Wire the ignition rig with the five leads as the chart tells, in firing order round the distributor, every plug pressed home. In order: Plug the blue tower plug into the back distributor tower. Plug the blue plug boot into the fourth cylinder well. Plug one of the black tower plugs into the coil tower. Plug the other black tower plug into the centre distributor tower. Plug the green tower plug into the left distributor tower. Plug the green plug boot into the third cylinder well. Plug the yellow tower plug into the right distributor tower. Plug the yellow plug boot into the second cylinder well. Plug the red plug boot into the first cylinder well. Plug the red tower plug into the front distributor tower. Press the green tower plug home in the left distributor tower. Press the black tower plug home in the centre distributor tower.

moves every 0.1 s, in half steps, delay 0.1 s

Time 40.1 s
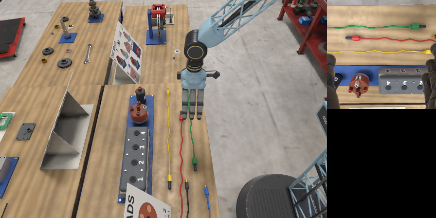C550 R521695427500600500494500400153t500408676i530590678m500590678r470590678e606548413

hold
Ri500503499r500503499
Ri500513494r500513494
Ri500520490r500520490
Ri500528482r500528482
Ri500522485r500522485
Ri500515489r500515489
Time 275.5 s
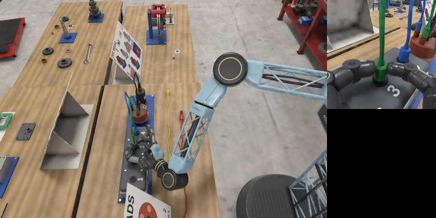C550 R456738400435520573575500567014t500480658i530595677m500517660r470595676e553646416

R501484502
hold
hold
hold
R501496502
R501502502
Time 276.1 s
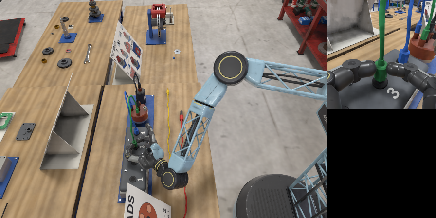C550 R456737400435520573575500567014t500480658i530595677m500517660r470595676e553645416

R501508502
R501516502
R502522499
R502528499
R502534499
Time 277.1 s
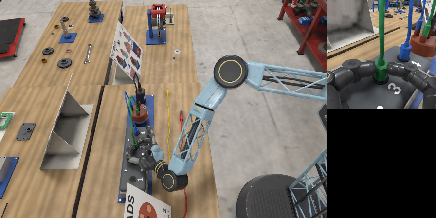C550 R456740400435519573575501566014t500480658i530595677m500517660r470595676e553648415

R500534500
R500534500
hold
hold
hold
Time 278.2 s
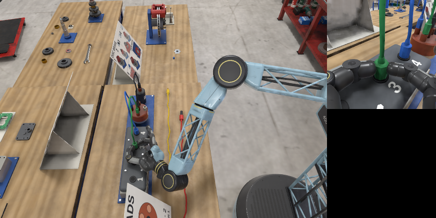C550 R456741400435520573575500566014t500480658i530595677m500517660r470595676e553649416

R501490502
R501488502
hold
hold
hold
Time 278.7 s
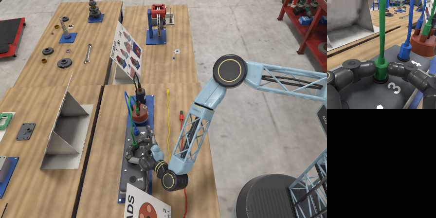C550 R456740400435520573575500567014t500480658i530595677m500517660r470595676e553648416

hold
R502486499
R502482499
R500478500
R502476499
R502472499
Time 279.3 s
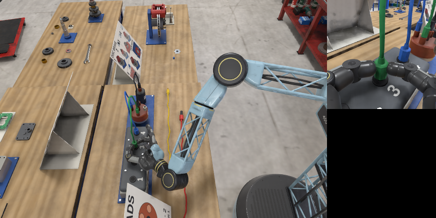C550 R456738400435520573575500566014t500480658i530595677m500517660r470595676e553646416

R502464499
R504472499
R504484499
R502490499
R500488500
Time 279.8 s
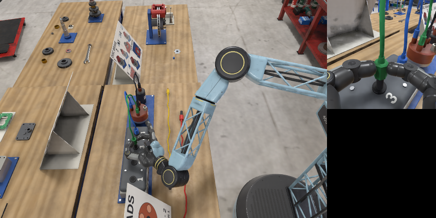C550 R456731400435520573575500567014t500480658i530595677m500517660r470595676e554641418

R500492500
R500500500
hold
hold
hold
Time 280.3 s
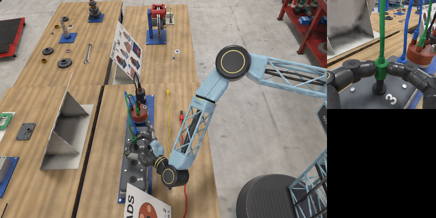C550 R456730399435520573575500566014t500480658i530595677m500517660r470595676e554640418

R499502502506502505500
R497504503509502508500
R498506501508500506500
R500504500
hold
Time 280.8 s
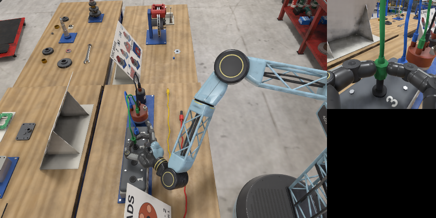C550 R456731400435514574575500566014t500480658i530595677m500517660r470595676e553642416

hold
R500500500
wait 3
R501502498
R501504498
R499506498
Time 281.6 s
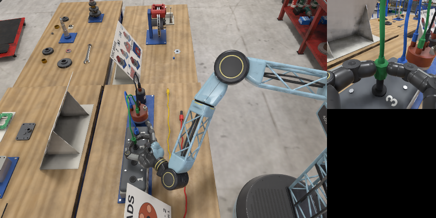C550 R456732400435514574575500566014t500480658i530595677m500517660r470595676e553643415

R498508501
R500512500
R500518500
R500520500498500499500
R501518502
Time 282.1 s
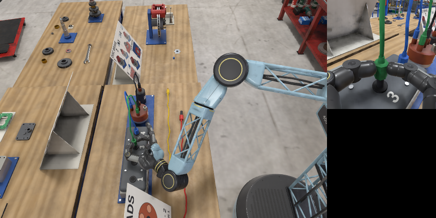C550 R456735400435514574575499566014t500480658i530595677m500517660r470595676e553645414

R501518502497500497500
R500524500497500497500
R500524500497500497500
R502528501
R502530499497498497500
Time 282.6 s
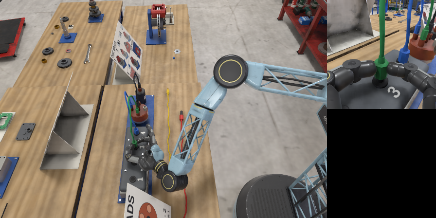C550 R456738400435517574575500566014t500480658i530595677m500517660r470595676e553647414

R502530499
R502524499
R500524500
R500522500e500520500
R501524502499500498500
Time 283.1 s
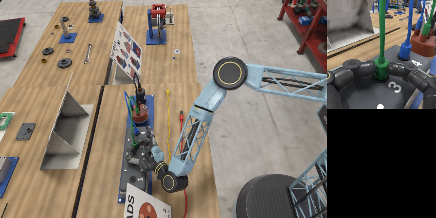C550 R456741400435517574575500566014t500480658i530595677m500517660r470595676e553650414

hold
R501524502
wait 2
R500518500
R500510500
R501504502
R501500502
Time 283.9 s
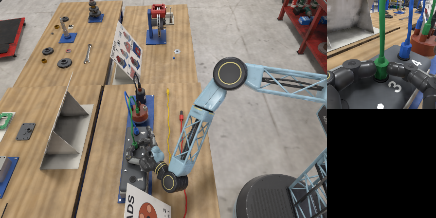C550 R456741400435518574575500566014t500480658i530595677m500517660r470595676e553649415

R501496502
R501494502
hold
hold
Rt500509495m500485492
R501496502t500500499m500499500
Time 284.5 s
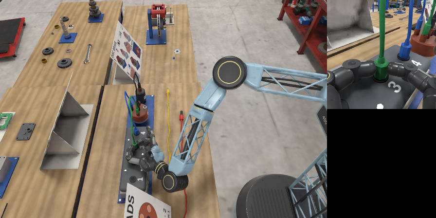C550 R456741400435518574575500566014t500480658i530595677m500517660r470595676e553649415

Rt500499500m500501500
R500496500t500499500
R508492493t500499500m500501500
R518486482t500499500i500502499m500501500r500502499
R531476464498500499500t500495500i500504498m500505500r500504498
R540468453494500495500t500494500i500516491m500506500r500516491
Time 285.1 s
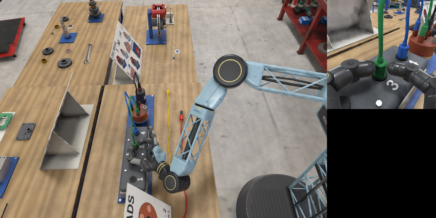C550 R459738396435519573575500566020t500477658i530596676m500520661r470596675e553646415

R554458457489498493500t500495500i500517490r500520489
R563450475485496490500i500516490r500517490
R568452511481488493500i500515489r500512492e544434585
R564460548477482499500i500512491r500510492
R557472573475478501500i500508493
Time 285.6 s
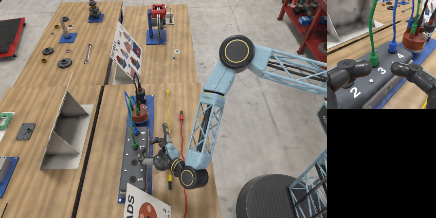C550 R473728392432531566571504571029t500473658i530618662m500525661r470618663e557635424

R548478578475476501500i500504496m500500499r500505496
R542484577477476501500r500503498
R538486580475476501500
R536490587473478502500e604424584
R534494592473480500500r500501499e594396549
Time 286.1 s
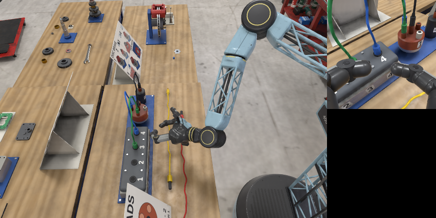C550 R484723411420541544555522581029t500472658i530624657m500525660r470624658e580619453

R530496595470484496500e585384525
R528498600464492492500e594412535
R525494607462498492500
R521498606462502492500
R516498602463504494500
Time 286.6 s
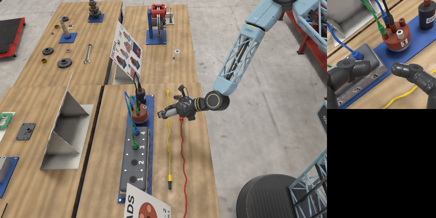C550 R491722436419553524550543575030t500472658i530624657m500525660r470623658e604599466

R513498600465506494500
R514498602465508494500
R515498608464510492500
R513502609467508487500
R510504605472506481500
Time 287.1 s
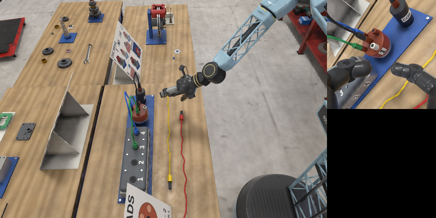C550 R494722462424563511558561554030t500472658i530624657m500525660r470623658e626598477

R507510596474506476500
R505516580476506474500
R503522568477506471500
R504526563479508471500
R503528560481510470500
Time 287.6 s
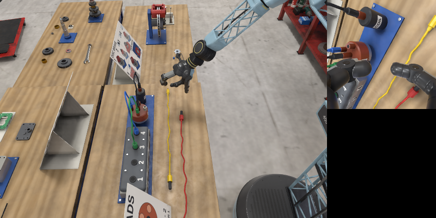C550 R496727483439579498573557537030t500472658i530624657m500525660r470623658e618588468

R504536557483514470500e395508435
R501540554488518468500
R500546550497520468500
R498548542504522470500
R499548538507522469500
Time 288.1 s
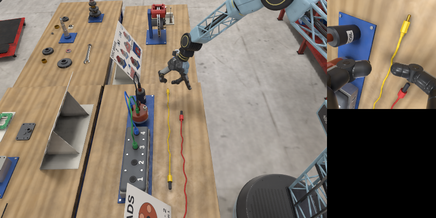C550 R497737498460592495590540519030t500472658i530624657m500525660r470623658e593591452

R500548535509520468500
R496546528509518466500
R496544522511516466500
R495542518513512465500
R494540514513510465500
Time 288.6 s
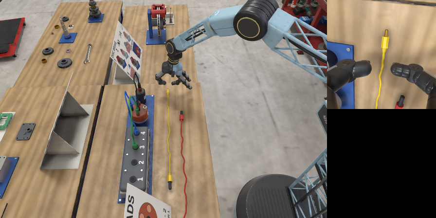C550 R497748506487599505599512505030t500472658i530624657m500525660r470623658e571607437

R495538510512508469500
R498532507509504474500
R501524504509502481500
R500516500507502488500
hold
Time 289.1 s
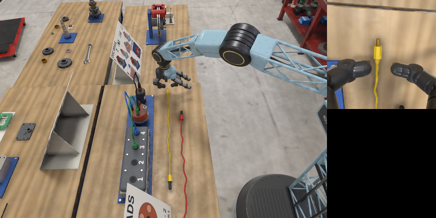C550 R497755508511598513599489499030t500472658i530624657m500525660r470623658e560630427

hold
hold
R500502500
hold
R500504500
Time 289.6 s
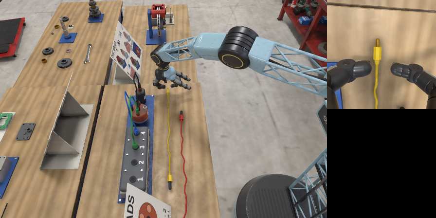C550 R497756508512598514599488499030t500472658i530624657m500525660r470623658e559630427

R500508500502500499500
R498518501504498499500
R498524501504498501500
R498530501504500501500
R500532500
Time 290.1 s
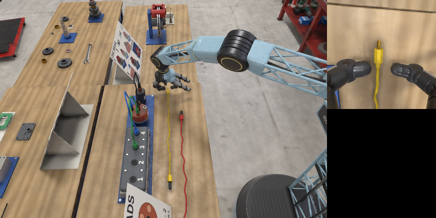C550 R496760508512598516599488500030t500472658i530624657m500525660r470623658e559633427

R499534498502500499500
R500528500
R502522499
R502516499
R498508501
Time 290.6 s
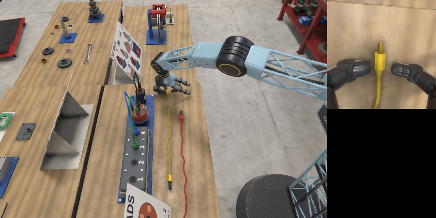C550 R497767508512598517599488499030t500472658i530624657m500525660r470623658e558639427

hold
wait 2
Rt500503500m500498500
Rt500505500m500495500
Rt500505500
Rt500504500m500495500
